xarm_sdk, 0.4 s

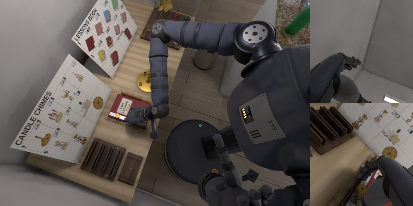R 465 -158 54, 2 2 -100, 96 -27 1, 38, tips 15 19 124, 24 71 125, 6 73 126, -10 41 62, -22 39 57. L 318 82 620, 16 -70 70, -3 -71 -70, 96, tips 15 12 123, 21 -106 124, 4 -106 125, -13 -107 122, -28 -104 102. Camera 462 64 898, -12 -35 -93, -98 20 6
right.set_servo_cartesian([465.2, -158.0, 53.7, 179.4, -1.1, 74.1])
right.set_gripper_position(336)
right.move_thumb(15.1, 19.2, 124.3)
right.move_index(23.8, 71.4, 125.4)
right.move_middle(6.2, 72.8, 125.5)
right.move_ring(-10.2, 40.8, 62.5)
right.move_little(-22.0, 39.3, 56.7)
left.set_servo_cartesian([318.4, 82.1, 619.9, -45.1, -8.0, -174.6])
left.set_gripper_position(850)
left.move_thumb(15.1, 12.0, 123.1)
left.move_index(21.1, -105.6, 124.2)
left.move_middle(4.0, -106.2, 125.3)
left.move_ring(-12.6, -106.9, 121.5)
left.move_little(-28.1, -104.4, 102.2)

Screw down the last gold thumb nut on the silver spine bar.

right.set_servo_cartesian([462.6, -167.1, 50.7, 179.4, -1.1, 82.2])
right.move_thumb(14.4, 19.8, 124.5)
right.move_index(23.5, 73.4, 125.1)
right.move_middle(6.2, 73.6, 125.5)
right.move_ring(-10.2, 40.7, 65.3)
right.move_little(-21.4, 39.5, 58.4)
left.set_servo_cartesian([319.0, 82.5, 619.8, -45.1, -8.0, -174.6])
